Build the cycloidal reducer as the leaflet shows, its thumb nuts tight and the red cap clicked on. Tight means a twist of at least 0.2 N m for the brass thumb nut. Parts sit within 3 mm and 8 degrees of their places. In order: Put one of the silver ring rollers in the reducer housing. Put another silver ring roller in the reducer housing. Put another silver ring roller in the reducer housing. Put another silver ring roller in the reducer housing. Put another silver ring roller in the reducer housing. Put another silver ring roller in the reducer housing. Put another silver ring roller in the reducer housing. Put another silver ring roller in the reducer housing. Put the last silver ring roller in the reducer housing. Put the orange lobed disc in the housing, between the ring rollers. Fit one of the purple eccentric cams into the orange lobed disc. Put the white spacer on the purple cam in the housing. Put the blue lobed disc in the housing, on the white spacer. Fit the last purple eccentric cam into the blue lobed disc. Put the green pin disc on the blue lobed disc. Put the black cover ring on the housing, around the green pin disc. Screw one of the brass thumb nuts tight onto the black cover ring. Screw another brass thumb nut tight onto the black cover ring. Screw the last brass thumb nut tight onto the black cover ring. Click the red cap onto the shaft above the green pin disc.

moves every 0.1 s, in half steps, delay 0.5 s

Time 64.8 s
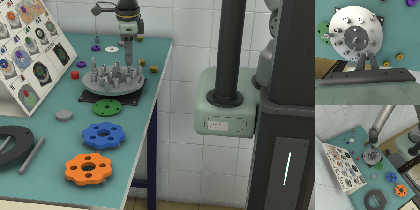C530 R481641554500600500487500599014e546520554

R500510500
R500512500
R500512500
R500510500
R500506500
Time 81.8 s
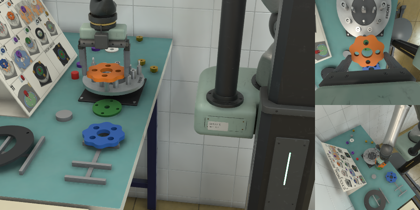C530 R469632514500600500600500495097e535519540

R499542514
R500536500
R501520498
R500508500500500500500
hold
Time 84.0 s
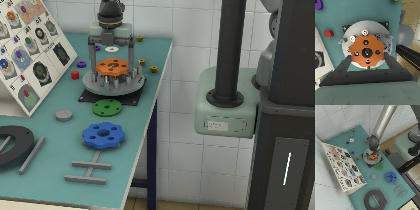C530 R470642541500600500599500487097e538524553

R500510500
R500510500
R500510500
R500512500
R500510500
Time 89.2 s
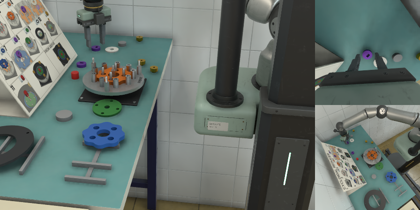C530 R447657622500600500579500561044e525578580

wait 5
R500494500
R500482500
R501460496500502500500
R502444487500508500500e516462502
R511444458500524500500
R521456428500542500500
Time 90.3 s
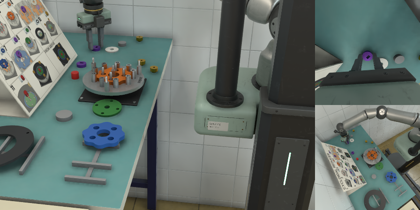C530 R447658622500600500579500561030e524579580

R531464403500556500500
R535470391498564499500
R537474385497568500500
R533474382497568500500e524416458
R535474384498568499500e520422450
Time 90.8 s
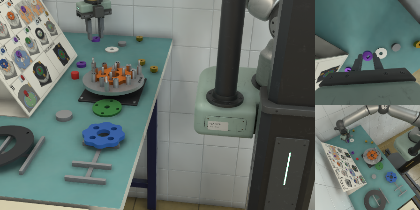C530 R448647615500600501587500550030e528570581

R532472384498566499500e514424441
R532472384500566500500e512426431
R534474385500568500500e511432428
R533478387498566499500
R529484394498562499500
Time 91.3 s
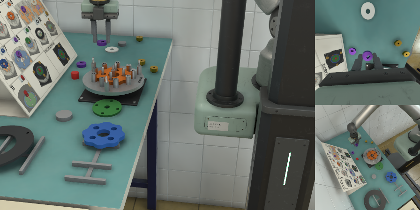C530 R458639585500600500600500491030e537543573

R523504420500546500500
R516520449500530500500
R507524478
R502516494
R498508499499500502500
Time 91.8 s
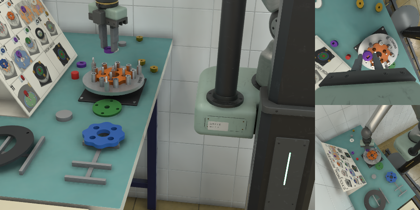C530 R467633554500600500575500434030e541523554

hold
hold
hold
R502502501
R502504501501500498500
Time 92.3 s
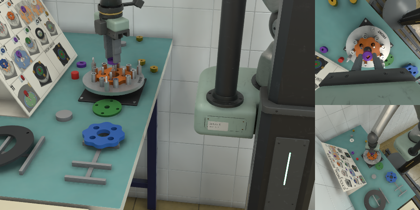C530 R470637544500600500561500421030e540520546

R502506501
R500510500
R502512501
R500512500
R500510500
R500510500
R500512500
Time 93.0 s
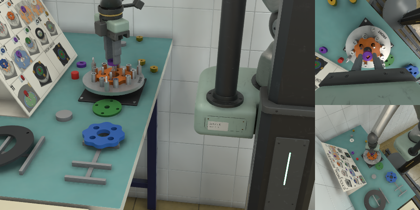C530 R470638544500600500561500421030e539520546

R500512500
R500512500
R500510500
R500510500
R500510500
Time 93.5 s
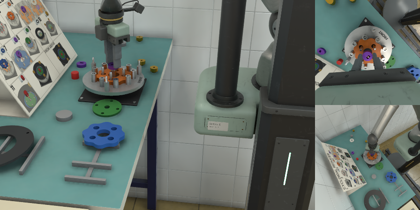C530 R470641545500600500561500421030e537521547

R500512500
R502512501
R502512501
R500512500
R500510500
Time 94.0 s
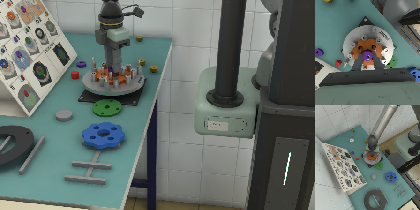C530 R470644544500600500561500421030e536523548

hold
hold
R500500500500500500510
R500500500500500500508
hold
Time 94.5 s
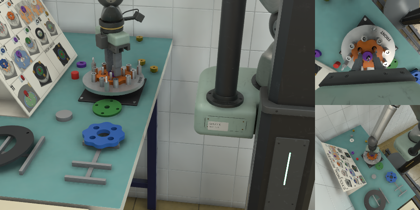C530 R470647544500600500561500421030e534524548

R500494500
R500486500
R500468503e520488503
R499450504500498500504
R498452526500486500500
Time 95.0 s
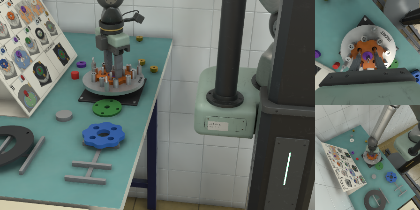C530 R470648544500600500561500421038e534524548

R493468552500472500505
R489490584498458499500
R488506606498446499505
R486514615500440500500e509550574
R487514618500438500505e511556576
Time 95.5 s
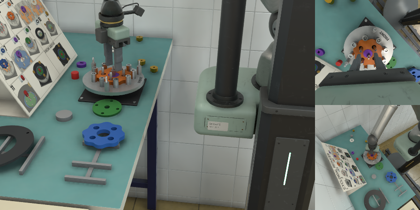C530 R470641545500600501562500421043e538522548

R487514618500438500500e508558569
R487514618500438500500e506560562
R488514616502438501500e504564558
R485516616502438501500
R486518615500438500500
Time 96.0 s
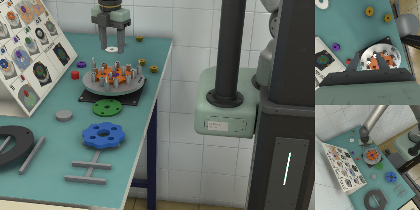C530 R467638568501600500588500453053e542528561

R487522610500440500503
R491530588502454501500
R493538560502468501500
R494532531502482501500
R497520510
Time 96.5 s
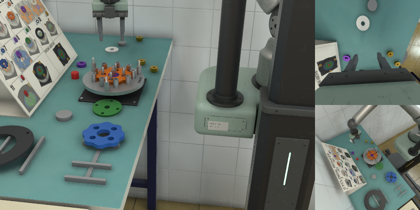C530 R463642601500600500599500511058e543546579

R499508502
R498504499500500500500
hold
hold
R500502500
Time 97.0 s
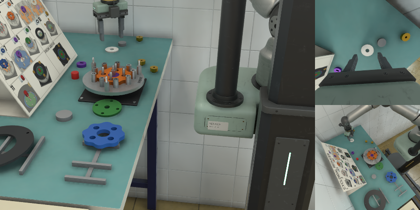C530 R461650621500600500588500547061e539563586

R500508500
R501520498
R501528498e502518507
R500530500
R500530500
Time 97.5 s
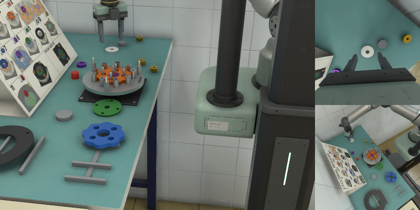C530 R461651621500600500588500547061e539564586

R498522499
R500512500500500500460
R500504500500500500460
R500500500500500500460
R500500500500500500490
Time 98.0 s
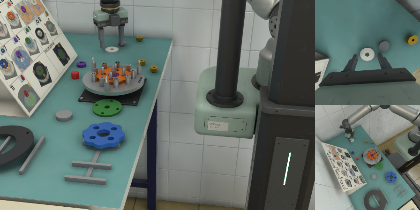C530 R461657621500600500588500547061e539567587

R500500500500500500490
R500500500500500500490
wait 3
R500492500
R500482500
R501462496
R501446488
R504446461500498500500
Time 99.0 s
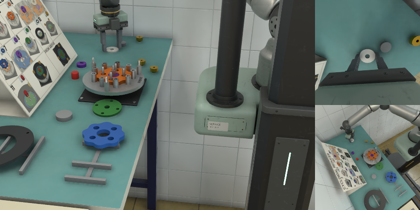C530 R461660621500600500588500547046e538569587

R507456430
R511466403500498500500e524436481
R511470388500496500500e522436477
R514472385e516436469
R513472382498496499500e511440466
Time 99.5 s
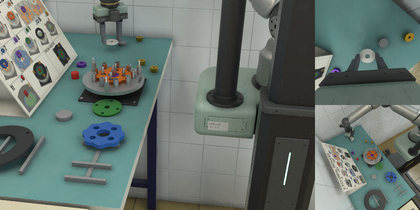C530 R461651619500600500588500547046e539563586

R513474382e506446462
R512474381498498499500e503448460
R511474383498496499500e502452457
R512474384e501456456
R513478387500496500500e498460456
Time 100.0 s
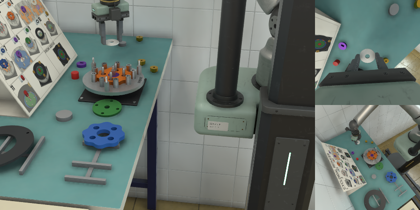C530 R465642591500600501587500550046e545545579

R512486394e494468461
R509504422e488484473
R505522454497498500500
R501522478
R500516493
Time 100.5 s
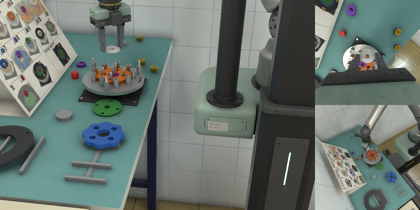C530 R468635559500600501585500552046e546531568

R500508500
hold
hold
hold
R499504502
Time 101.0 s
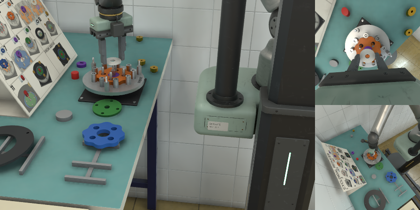C530 R470637543500600500584500554046e543527561

R499508502
R500510500
R500510500
R500510500
R500512500501500498500
R500512500
R500512500
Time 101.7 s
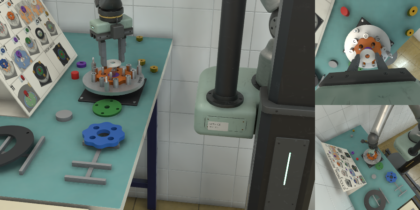C530 R470639544500600500584500554046e542528562

R500510500
R500510500
R500512500
R500512500
R500512500
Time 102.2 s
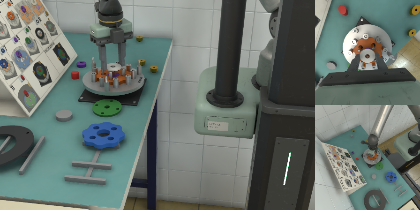C530 R470642544500600500584499554046e540530562

R500510500
R500510500
R500510500
hold
hold
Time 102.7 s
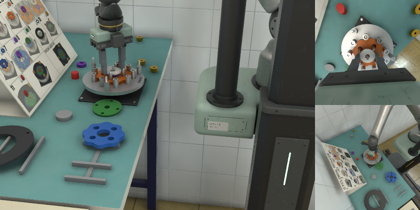C530 R470645544500600500584499554046e539531563

R500500500
hold
hold
hold
hold
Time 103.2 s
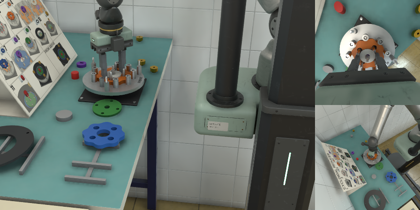C530 R470647544500600500584500554046e538532563

hold
R500500500500500500510
R500500500500500500509
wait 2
R500496500
R500488500
R501474498
R501454496
R500450480500500500511
R500466453500498500500
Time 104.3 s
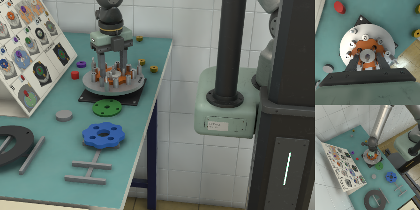C530 R470647544500600500584499554055e538532563

R500488420500494500520
R501504396500492500500e469494464
R501512383500494500516e459500462
R500516380500494500500e453502452
R501516378500492500511e451506448
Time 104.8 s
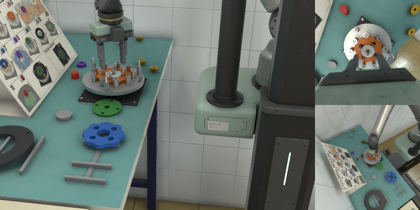C530 R470639542500600500584500554063e541527560

R501516378498492499500
R501518378498494499500
R502520381499494502500
R501526396499494502500e452522447
R502536421500494500500e454530461
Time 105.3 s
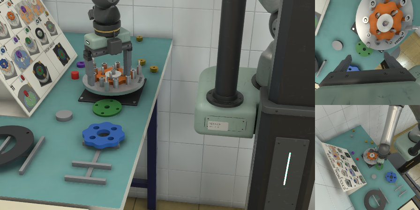C530 R470639514500600501581500559099e533525549

R500538453e464526471
R500526480
R499514494
hold
hold
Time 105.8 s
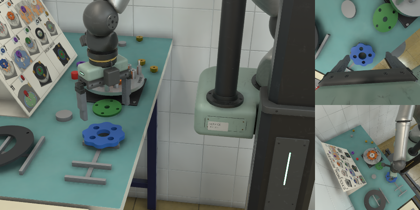C530 R471645482500600500577500564110e519529533

hold
R500504503499500502500
R500510503
R500518503
R500524500
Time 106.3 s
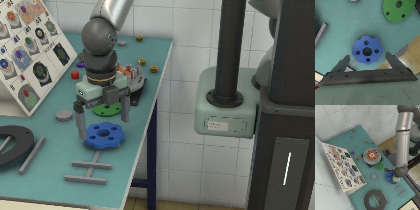C530 R471651475500600501576499565110e514533529

R500520500
R500512500498500499460
R500506500498500499460
R500504500500500500490
R500504500500500500490
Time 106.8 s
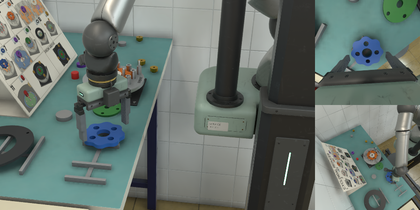C530 R471653476500600500576500565110e513534529

R500504500500500500490
hold
hold
hold
R500502500
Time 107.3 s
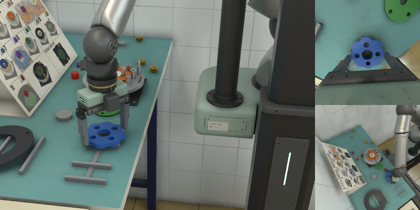C530 R471656476500600500576500565103e512536528

R500494500
R500482500
R501458506500502500500
R500440517500506500500
R498438549500518500500
R499448582501530498500e553464542
R499454604501538498500e558468549
R498458616500542500500e562468544
R498460619500544500500e563472540
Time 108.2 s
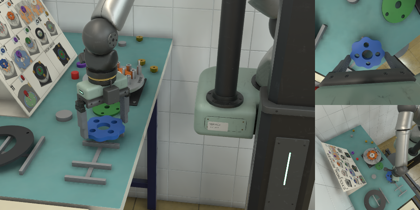C530 R471650477500600500577501564103e514533529

R499460622500544500500
R499460622500544500500
R500460620501542498500
R497466613501540498500
R499476602500538500500e528498523
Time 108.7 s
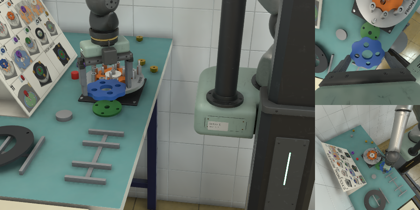C530 R471636502500600500593500536103e530523540

R498502569502526501500e510506523
R500532537502512501500
R499550512501504498500
R499554502
R500540500
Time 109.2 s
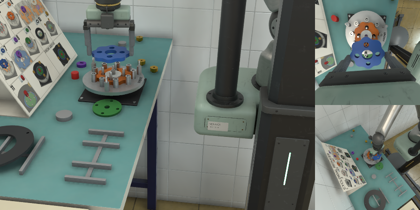C530 R470626534500600500600500496103e544518547

R500520500
R500506500
hold
hold
R500500500
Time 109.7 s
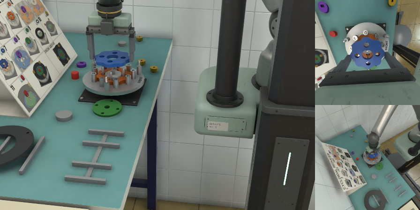C530 R470636542501600500599499487103e541522552

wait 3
R501502498500500503500
R500504497
R501506498
R500510500
R500510500
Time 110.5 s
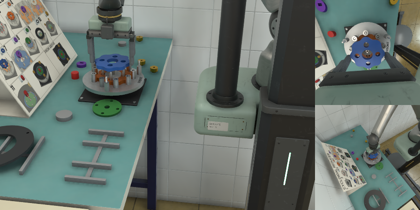C530 R470637542501600500599500487103e540523552

R500510500
R500512500
R501512498
R501510498
R500510500
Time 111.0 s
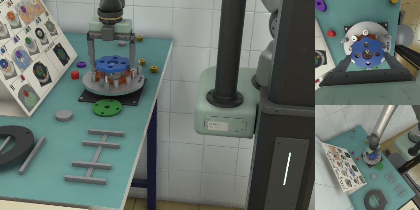C530 R470639541499600500599501487103e540523552

R500512500
R500512500
R500510500500502500500
R500510500
hold
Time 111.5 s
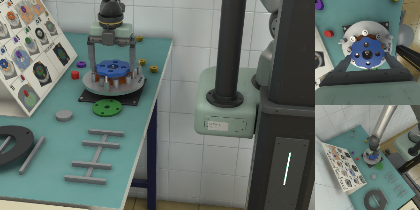C530 R470642541499600500599501487103e538524553

hold
hold
R499500502
R499500502500500500510
hold
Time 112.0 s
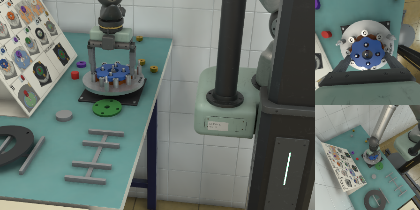C530 R470645541499600500599501486103e536526553

R500498500
R500492500
R499482502500498500497
R496466505
R490458513500494500480e520492507
R476470539500480500500
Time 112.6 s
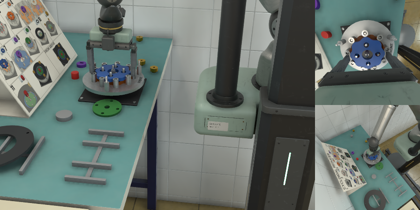C530 R470645541499600500599501486110e536526553

R457490568500466500477
R442508584500456500500
R437516593500450500478
R437520598501448498500
R435520596501448498500
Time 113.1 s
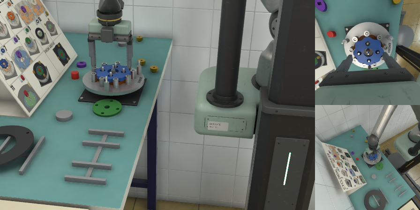C530 R469639543499600500599501489089e539524553

R436524592500448500500e464588541
R439530587502452501500e466588532
R454538571502464501500
R468540543502476501500
R484530521502486501500
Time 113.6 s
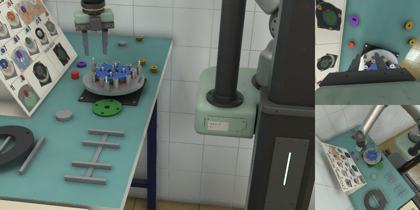C530 R454640565500600500595500530043e534539567

R494516505
R498508499
hold
R500500500
hold
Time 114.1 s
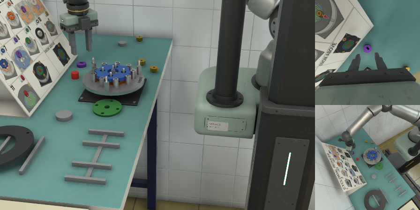C530 R440649586500600499577500563043e524561574

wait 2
R500504500
R500508500
R500516500
R503524500
R503528500
